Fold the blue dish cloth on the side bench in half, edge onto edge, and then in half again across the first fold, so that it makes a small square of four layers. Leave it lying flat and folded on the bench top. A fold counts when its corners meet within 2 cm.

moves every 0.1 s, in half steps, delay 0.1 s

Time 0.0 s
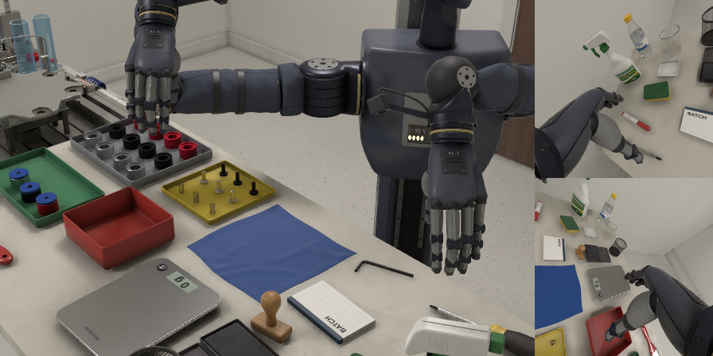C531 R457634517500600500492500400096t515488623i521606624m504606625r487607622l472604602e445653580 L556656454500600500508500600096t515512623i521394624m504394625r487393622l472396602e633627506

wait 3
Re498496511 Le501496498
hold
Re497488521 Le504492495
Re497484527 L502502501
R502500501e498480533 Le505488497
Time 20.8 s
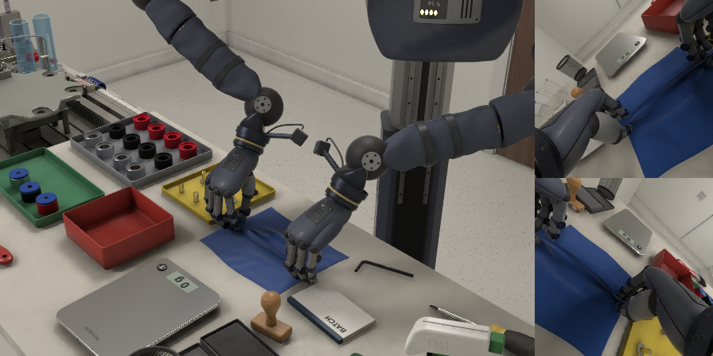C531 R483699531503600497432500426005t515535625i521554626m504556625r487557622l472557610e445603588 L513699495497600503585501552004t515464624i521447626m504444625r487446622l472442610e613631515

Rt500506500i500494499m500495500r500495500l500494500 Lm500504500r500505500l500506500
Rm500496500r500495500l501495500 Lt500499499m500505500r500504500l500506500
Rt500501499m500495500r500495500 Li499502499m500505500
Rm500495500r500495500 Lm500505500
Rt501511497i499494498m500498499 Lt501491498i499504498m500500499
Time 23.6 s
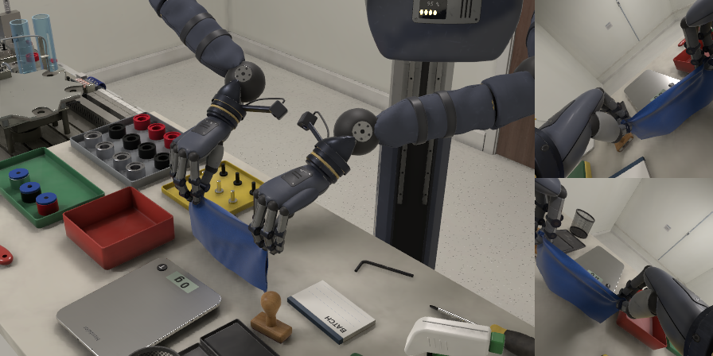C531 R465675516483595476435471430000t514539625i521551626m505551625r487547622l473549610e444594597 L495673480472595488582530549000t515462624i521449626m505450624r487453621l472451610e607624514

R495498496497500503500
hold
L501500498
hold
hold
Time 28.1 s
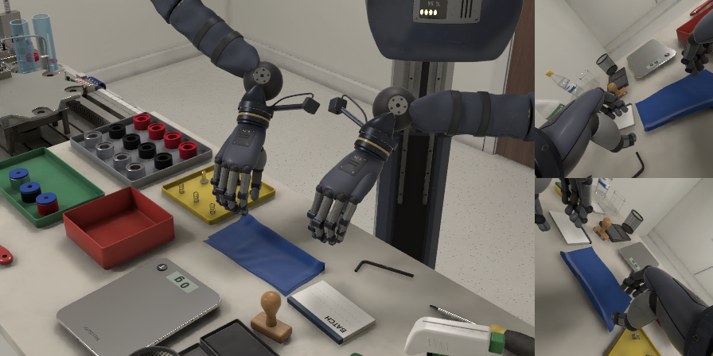C531 R489685527498600493463493407043t515518624i521576625m504575625r487575621l472578609e444596596 L524678496488599496568511572042t515482624i521425626m504425625r487424622l473422609e628635513

R507496477504466501500 L515474489501492493500e498488493
R507496474504466501500 L516474488501494493500e498488493
R508496473504464501500 L518474489504494493500
R508498473504464501500 L518476489504494493500
R507500474504466501500 L518478489504492493500
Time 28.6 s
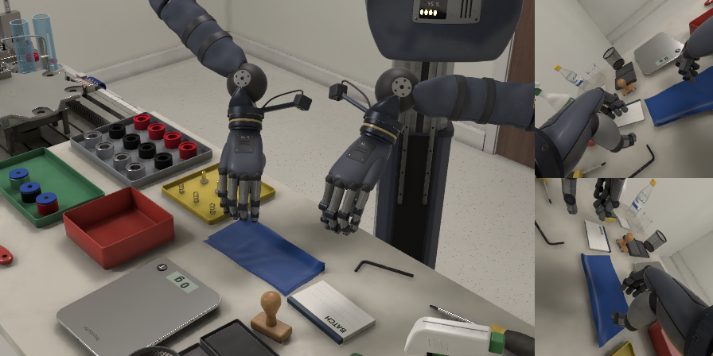C531 R491684520499600497497497400043t515518624i521576625m504575625r487575621l472578609e444595597 L528671494495600498563505577042t515482624i521425626m504425625r487424622l473422609e627631511

R507500477504466501500 L518478489502492494500
R507500477503466503500 L516478490502494494500
R509502481502464501500 L518478489501494496500
R510504482500464500500 L521480489
R509508484500466500500 L520482486500496500500
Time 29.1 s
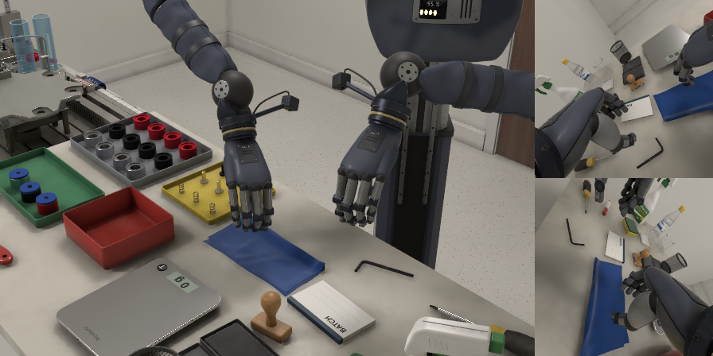C531 R493684514498600500530500405043t515518624i521576625m504575625r487575621l472578609e444596593 L533665491500600499558501581042t515482624i521425626m504425625r487424622l473422609e628627509

R510512485500466500500 L519486485500494500500
R511512488500466500500 L518488486500494500500
R509512489500468500500 L516488488500496500500
R505510491500474500500 L515488492500496500500
R504508493500480500500 L512490495
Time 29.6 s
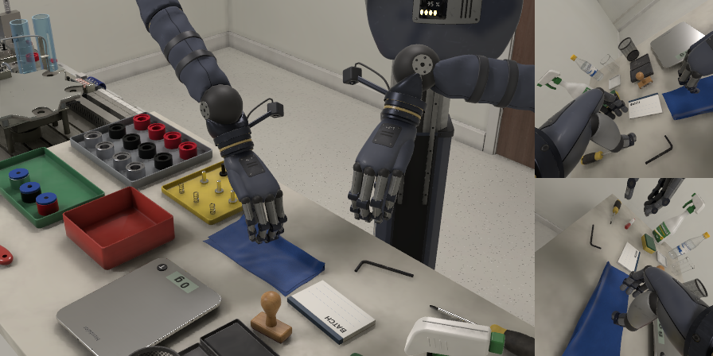C531 R495688510499600499558500418043t515518624i521576625m504575625r487575621l472578609e445599588 L538661487500600499555501584042t515482624i521425626m504425625r487424622l473422609e632625507

L507494495
R501502498500496500500 Le499506502
R502500501 L500500500
hold
R500502500
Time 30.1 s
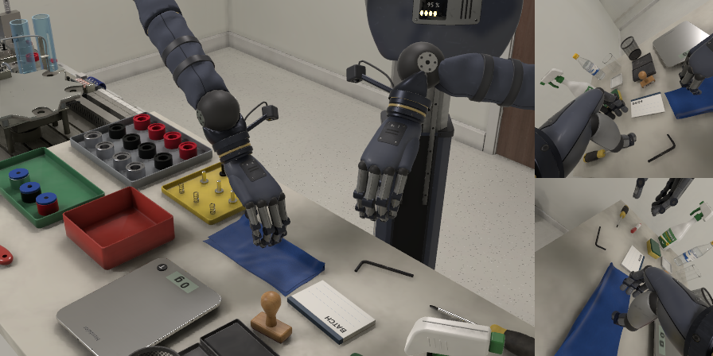C531 R496688509499600499563500423043t515518624i521576625m504575625r487575621l472578609e445600586 L540661486500600499554501584042t515482624i521425626m504425625r487424622l473422609e633625507

R504524501499496502500
R509544502500492500500e504514474
R507544501500494500500e504512474
R504530498
R503520503
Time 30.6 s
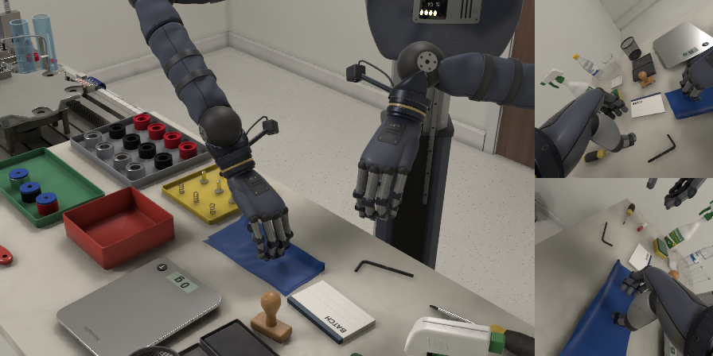C531 R497697509498600499566500425043t515518624i521576625m504575625r487575621l472578609e445602582 L539660486500600499554501584042t515482624i521425626m504425625r487424622l473422609e633625507

R503514503
hold
R500502500
Rt500501500
hold
Rt500505500i500496500m500496500r500496500l500495500
R500504500i500495500m500495500
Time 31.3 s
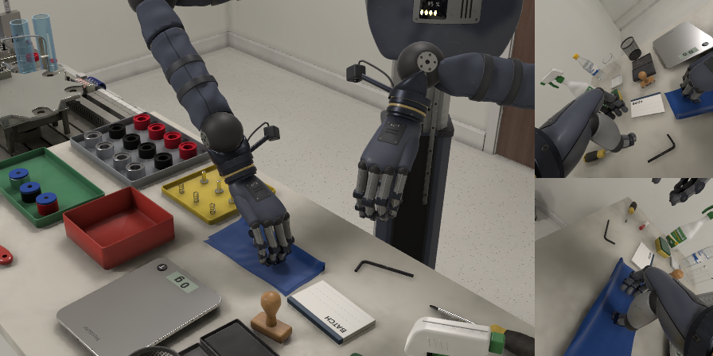C531 R498699510499600499566500425042t515518624i521575625m504575625r487575621l472578609e446604581 L539660486500600499554501584042t515482624i521425626m504425625r487424622l473422609e633625507

R500506500t500505500r500495500l500495500
Rt500504500i500495500m500495500r500496500l500495500
R499508502t500504500i500495500m500495500r500496500l500495500
Rt500504500m500495500r500496500l501495500
Rt500504500i500495500m500495500r500496500l501495500
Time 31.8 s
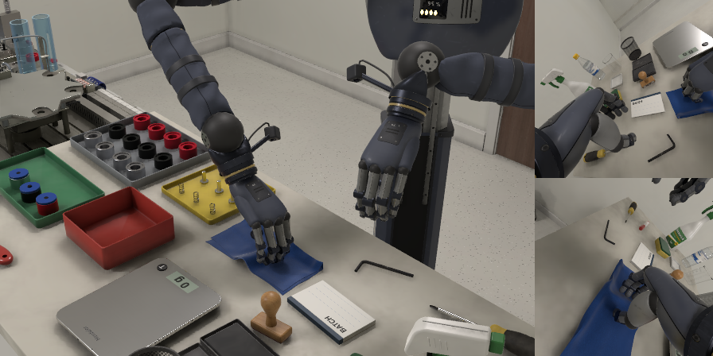C531 R498699509499600498566500425031t515523624i521569625m504568625r487569621l472570609e446604580 L540660486500600499554501584042t515482624i521425626m504425625r487424622l473422609e633625507

Rt500504500i500495500m500495500r500496500l500495500
Rt500505500m500495500r500496500l500495500
Rt501505500i500495500m500495500r500496500l500495500
Rt501505500i500496500m500495500r500496500l500495500
R497508500t501505500i500496500m500495500r500496500l500495500
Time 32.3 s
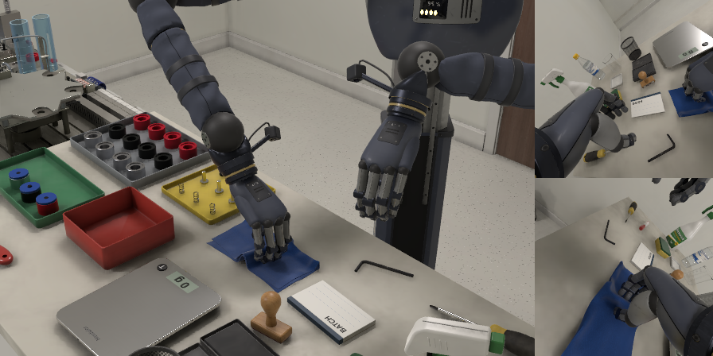C531 R498699509498600498566500425020t514527624i521562625m504561625r487563621l472562609e446604580 L540660486500600499554501584042t515482624i521425626m504425625r487424622l473422609e633625507

Rt500506500i500495500m500495500r500496500l500495500
Rt500506500m500495500r500496500l500495500
Rt500506500i500496500m500495500r500496500l500495500
Rt500506500i500495500m500495500r500495500l500495500
Rt501506500m500495500r500495500l500495500
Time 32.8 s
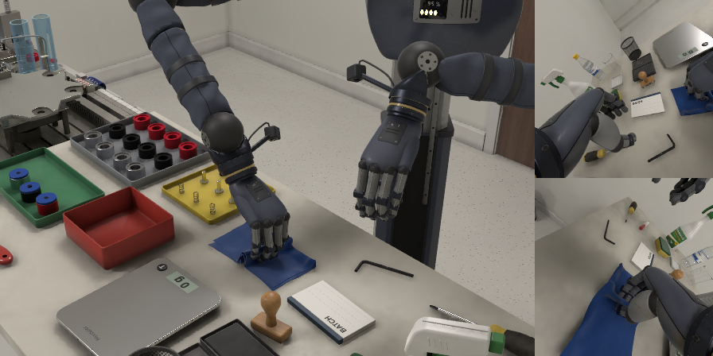C531 R498699509498600499566500425006t514533625i521556625m504553625r487557621l472554609e446604580 L540660486500600499554501584042t515482624i521425626m504425625r487424622l473422609e633625507

Ri500495500m500495500r500495500
Rt501502499i500495499r500495500
Ri500494499r500495500l501499500
Rt501513497m501496498
Rt502521494i500493497m501495497
